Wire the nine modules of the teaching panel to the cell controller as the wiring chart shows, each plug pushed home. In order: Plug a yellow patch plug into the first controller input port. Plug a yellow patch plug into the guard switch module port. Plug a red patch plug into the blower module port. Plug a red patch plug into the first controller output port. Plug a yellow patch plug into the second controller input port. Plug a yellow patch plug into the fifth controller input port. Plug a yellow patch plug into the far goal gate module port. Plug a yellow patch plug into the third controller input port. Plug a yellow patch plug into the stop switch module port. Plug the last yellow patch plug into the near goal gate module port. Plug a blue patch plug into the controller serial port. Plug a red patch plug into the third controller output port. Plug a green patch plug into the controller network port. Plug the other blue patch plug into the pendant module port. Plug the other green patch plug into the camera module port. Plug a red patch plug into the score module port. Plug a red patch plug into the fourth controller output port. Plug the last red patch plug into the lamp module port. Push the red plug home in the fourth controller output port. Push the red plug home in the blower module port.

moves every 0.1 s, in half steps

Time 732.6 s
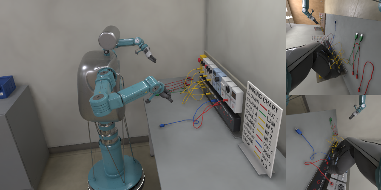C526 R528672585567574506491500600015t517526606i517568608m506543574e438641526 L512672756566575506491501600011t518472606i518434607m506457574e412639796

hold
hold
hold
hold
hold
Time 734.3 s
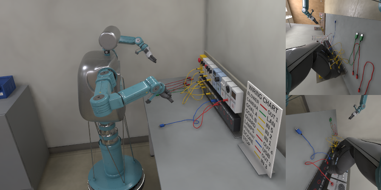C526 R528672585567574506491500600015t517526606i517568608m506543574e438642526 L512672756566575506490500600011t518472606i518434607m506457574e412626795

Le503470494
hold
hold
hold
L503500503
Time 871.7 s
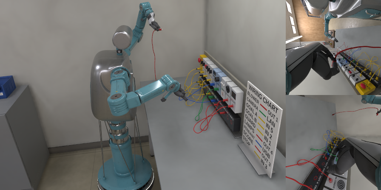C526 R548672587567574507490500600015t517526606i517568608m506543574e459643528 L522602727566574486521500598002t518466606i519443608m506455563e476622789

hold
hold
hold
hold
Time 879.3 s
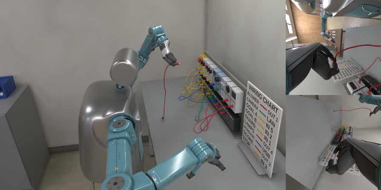C526 R561672445567574507490500600015t517526606i517568608m506543574e472643386 L536618579565575486521500598002t518466606i519443608m506455563e485630651

B500486500
hold
hold
hold
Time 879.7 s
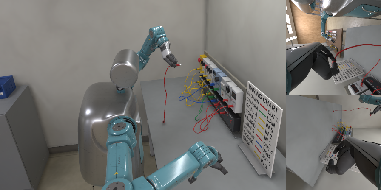C526 R562672442567574507490500600015t517526606i517568608m506543574e472643383 L536618576565575486520500598002t518466606i519443608m506455563e485630647

hold
hold
hold
hold
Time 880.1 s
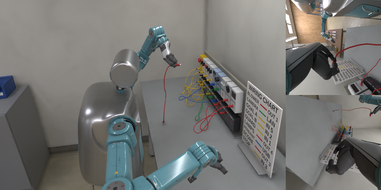C526 R562672442567574507490500600015t517526606i517568608m506543574e472643383 L536618576565575486521500598002t518466606i519443608m506455563e485630648

L504514501
L511530503
L519552507501498499500
L524570509
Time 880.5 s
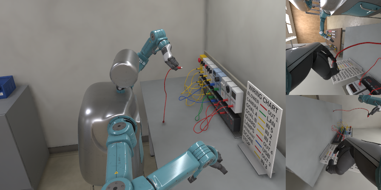C526 R562672442567574507490500600015t517526606i517568608m506543574e472643383 L538624577566574487520500598002t518466606i519443608m506455563e483633649

L529584511500496500500t502493497
L531592511
L534594510500496500500t501492496
L534596510t501490495i502510495
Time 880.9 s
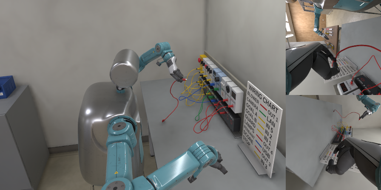C526 R562672442567574507490500600015t517526606i517568608m506543574e472643383 L545643579566574488517500598003t519466607i519443608m506455563e477640651

L533596512500498500500t501488494i502511494
L536594512500496500500t501487493i501512493
L540592510500494500500t501485492i500514491
L544590509500492500500t502484491i499515489
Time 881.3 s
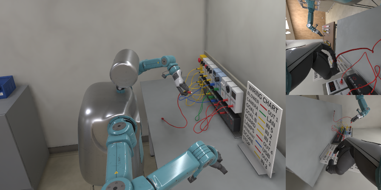C526 R562672442567574507490500600015t517526606i517568608m506543574e472643383 L553664581566574490515500599001t518465606i524444608m506455563e474645652

L551586507500490500500i498515489
L558584506500488500500
L564582506500486500500t502483490i503515490e532526489
L564578506500484500500e539522485
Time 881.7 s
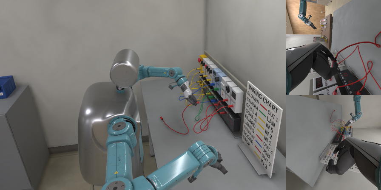C526 R562672442567574507490500600015t517526606i517568608m506543574e472643383 L565682583566575495506501600002t519466607i519443608m506455563e480651650

L564576506501484499500
L567576505501486499500
L569574505500486500500
L575570505500488500500
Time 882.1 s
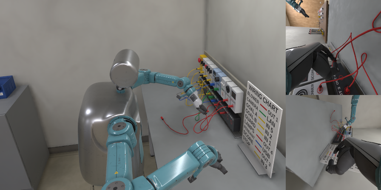C526 R562672442567574507490500600015t517526606i517568608m506543574e472643383 L579699584566575503496500600002t519466607i519443608m506455563e489658645

L578562505500490500500
L577550507
L565534507500496497500
L550518503t501482489i503517489
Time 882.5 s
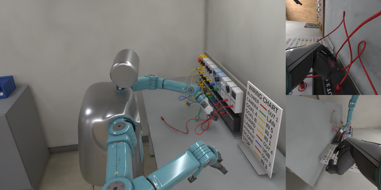C526 R562672442567574507490500600015t517526606i517568608m506543574e472643383 L595710586566575506491500600002t519466607i519443608m506455563e499665637

L530508501
L511502500500500500500t501484491i503515491
Lt500488493i502512493m500500499
L501498501t500491495i502509495
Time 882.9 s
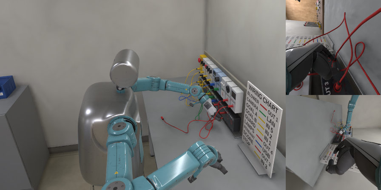C526 R562672442567574507490500600015t517526606i517568608m506543574e472643383 L598711586567574506491500600002t519466607i519444609m506455563e502666635

hold
hold
Lt501491496m500500501
hold
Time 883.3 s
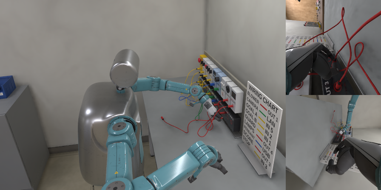C526 R562672442567574507490500600015t517526606i517568608m506543574e472643383 L599711586567574506491500600002t518466607i519443609m506455562e502666635

hold
hold
hold
hold
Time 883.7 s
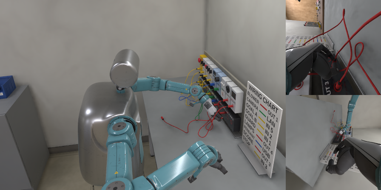C526 R562672442567574507490500600015t517526606i517568608m506543574e472643383 L599711586567574506491500600002t518466607i519443609m506455563e502666635

hold
L510502498500500508500
L520500497499500513500
L523498497499500510500
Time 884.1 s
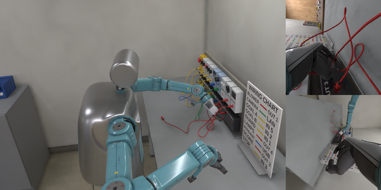C526 R562672442567574507490500600015t517526606i517568608m506543574e472643383 L601711586563577506491500600002t518466607i519443609m506455563e505666633

L520500500
L516500501
L513500501
L510500501
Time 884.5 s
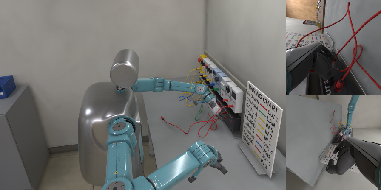C526 R562672442567574507490500600015t517526606i517568608m506543574e472643383 L604711586562579506491500600002t518466607i519443609m506455563e508666630

L508500500
L507500501
L509498503t501490495
Lt501488494i502511494
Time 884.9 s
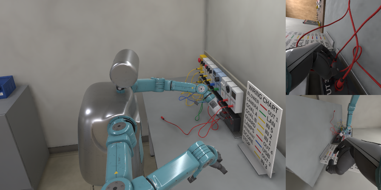C526 R562672442567574507490500600015t517526606i517568608m506543574e472643383 L605711586561579506491500600003t518467607i519444608m506455563e509666629

L506500500t501486493i502512493
Lt501485492i501514492
Lt501483491i500514491
Lt502481489i503516489
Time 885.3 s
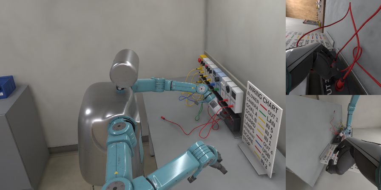C526 R562672442567574507490500600015t517526606i517568608m506543574e472643383 L605711586562579506491500600003t518467607i518444609m506455563e509666629

hold
hold
L504498504
hold
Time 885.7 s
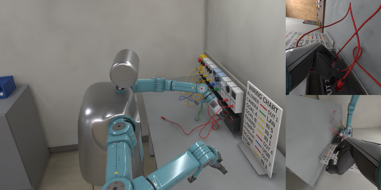C526 R562672442567574507490500600015t517526606i517568608m506543574e472643383 L605711586562579505491500600003t518467607i518444609m506455563e509666628

L509498505
L511498505
L514498505
L519500507
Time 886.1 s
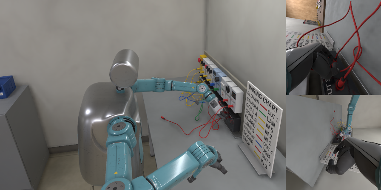C526 R561672442567574507490500600015t517526606i517568608m506543574e472643383 L606711586561579505492500600003t520467607i518444608m506455563e510666628

L519500507
L521498507
L521498507
L521500507
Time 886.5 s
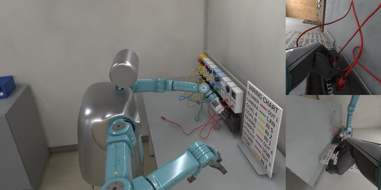C526 R561672442567574507490500600015t517526606i517568608m506543574e472643383 L608711586561579505492500600002t522467607i519444608m506455563e511666626

hold
hold
L511500505
hold
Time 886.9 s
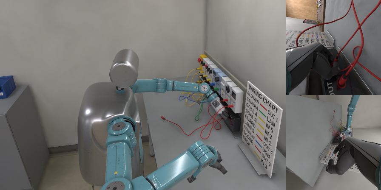C526 R561672442567574507490500600015t517526606i517568608m506543574e472643383 L609711586562579505491500600003t521467607i519444608m506455563e512666626

hold
L507500504i503515491
L503500503t498487493i502509494m500501503
L501500501t497498497i500498498m500501506
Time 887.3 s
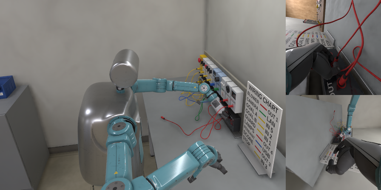C526 R562672442567574507490500600015t517526606i517568608m506543574e472643383 L609711586562578505491500600002t521467607i519444608m506455563e512666626

L497500500t496504500i499491500m500502509
L483490498500500494500t496506501i498490500m500501505
L464480494501500487500t498507502i499491501
L442468494t499503500i499497501m500500502
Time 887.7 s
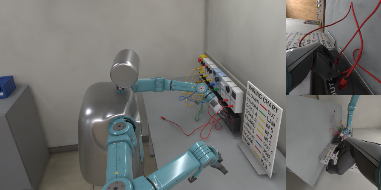C526 R562672442567574507490500600015t517526606i517568608m506543574e472643383 L605709586566575506491500600011t517472608i517434607m506457571e507665631

L425458495m500500504
L422442500t500499499i500501500
L427432507
L445420523
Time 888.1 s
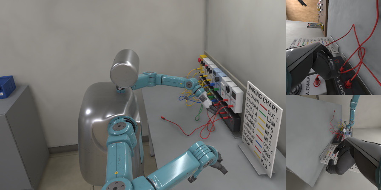C526 R562672442567574507490500600015t517526606i517568608m506543574e472643383 L589697586567574506491500600012t517472607i517434608m506457574e495659642

L463412536
L469412545
L462416549
L442434550
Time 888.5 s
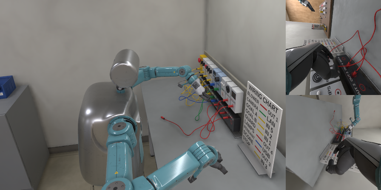C526 R562672442567574507490500600015t517526606i517568608m506543574e472643383 L581679595567574506491500600011t517472607i517434608m506457575e487651647

L423454549
L412472546
L408482542500500500500
L408494539
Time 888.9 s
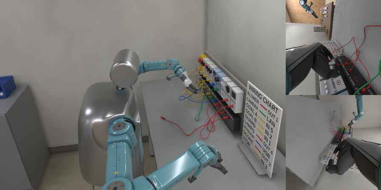C526 R562672442567574507490500600015t517526606i517568608m506543574e472643383 L563671605567574506491500600011t517472607i517434608m506457575e467645653

L409502535
L423506529
L442504520
L469504512
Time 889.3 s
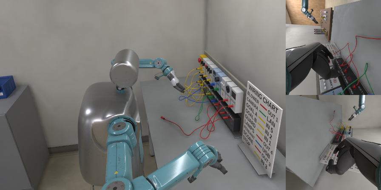C526 R562672442567574507490500600015t517526606i517568608m506543574e472643383 L547672611567574506491500600011t517472607i517434608m506457575e448637653

L490502504
hold
hold
hold
hold
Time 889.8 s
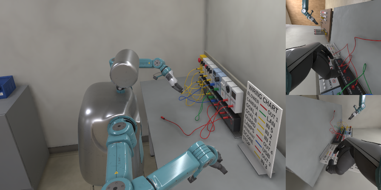C526 R562672442567574507490500600015t517526606i517568608m506543574e472643383 L546672611566574506491500600011t517472607i517434608m506457575e446637653

L501500501
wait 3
B500503500
B500511500
L500502503 B500523500
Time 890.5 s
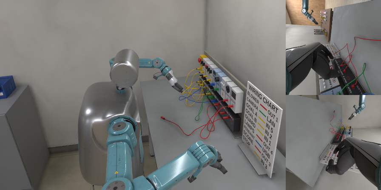C526 R562672443567574507490500600015t517526606i517568608m506543574e472643385 L546672613566574506491500600011t517472607i517434608m506457575e446637655

B501535500
B501545500
B501552500
B501558499
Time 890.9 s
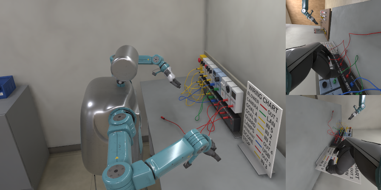C526 R560672462567574507490500600015t517526606i517568608m506543574e471643403 L544672632566574506491500600011t517472607i517434608m506457575e445637673

B501562499
B500564500
B500562500
B501559500
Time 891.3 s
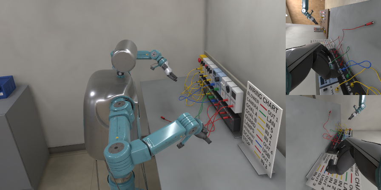C526 R558672490567574507490500600015t517526606i517568608m506543574e468643431 L542672660566574506491500600011t517472607i517434608m506457575e442637701

B501553500
B501545500
B501536499
B500526499
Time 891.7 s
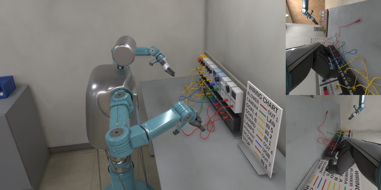C526 R556672511567574506490500600015t517526606i517568608m506543574e467643452 L540672681566574506491500600011t517472607i517434608m506457575e441637722

B500514500
hold
hold
hold
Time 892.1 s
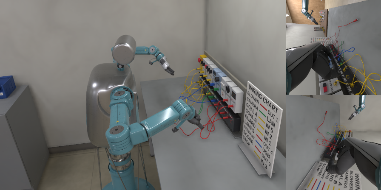C526 R556672514567574507490500600015t517526606i517568608m506543574e466643455 L540672684566574506491500600011t517472607i517434608m506457575e441637725

hold
hold
hold
hold
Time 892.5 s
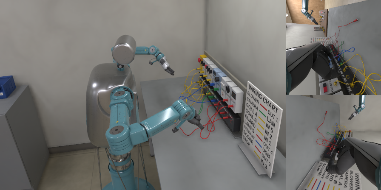C526 R556672514567574507490500600015t517526606i517568608m506543574e466643455 L540672684566574506491500600011t517472607i517434608m506457575e441637725

R495496517500492500500
R488490536500484500500
R480486556500478500500
R476486568499470501500t500502500i500498500
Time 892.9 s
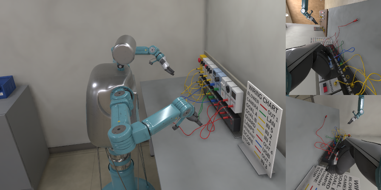C526 R554670521566574513481500598015t517526606i517568608m506543574e469642456 L540672684566574506491500600011t517472607i517434608m506457575e441637725

R474488577499466501500i500498499
R474488580500464500500i500498500
R474490580501462501500t500502499i500498499
R472490578501462501500t500501500i500499500
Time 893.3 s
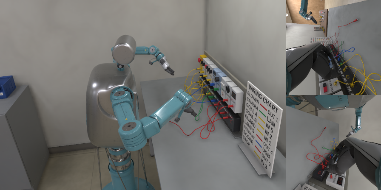C526 R548667539560575529455500590012t517528606i517566607m506543574e481640457 L540672684566574506491500600011t517472607i517434608m506457575e441637726

R474492577501462499500i500498500
R475494576501464499500i500500501
R476496574500464500500e569484529
R475496573500462500500i500501500
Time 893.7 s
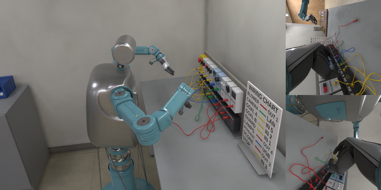C526 R542666556550574545433500574011t517529606i517565608m506543574e495638462 L540672684566574506491500600011t517472607i517434608m506457575e441637725

R475498573500462500500
R476500571501464501500
R476502571501464501500
R476502571500464500500e569496558
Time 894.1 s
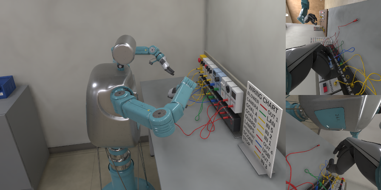C526 R536666572535574557415500553011t517529606i518566608m506543574e510637472 L540672684566574506491500600011t517472607i517434608m506457575e441637725

R476506568500462500500e567496563
R476508568500462500500e561498564
R478512567500464500500e558504569
R478516567500464500500e554508574
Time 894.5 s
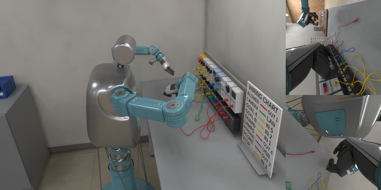C526 R530667587518575564404500527011t517529606i518566608m506543574e524636486 L540672684566574506491500600011t517472607i517434608m506457575e441637725

R479520566500464500500e549510577
R478524564501464499500e543514580
R477532561501464499500e539520587
R480538561500464500500e533524587
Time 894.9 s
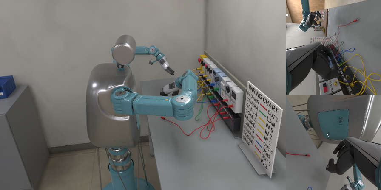C526 R525673601500574567400500500011t517529606i518566608m506543574e534640504 L540672684566574506491500600011t517472607i517434608m506457575e441637725

R480544558500464500500e526528588
R480552556500464500500e519532590
R483564553500464500500e512536589
R484574551500464500500e505540590
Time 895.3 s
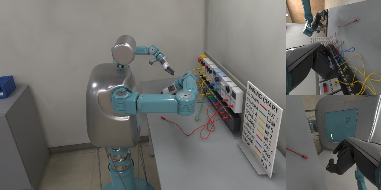C526 R520684613481574564404500473011t517529606i518566608m506543574e538647524 L540672684566574506491500600011t517472607i517434608m506457575e441637725

R483578550500464500500e498540595
R483582547501466499500e491540594
R487588540501472499500e485544582
R489588531499478499500e478552567
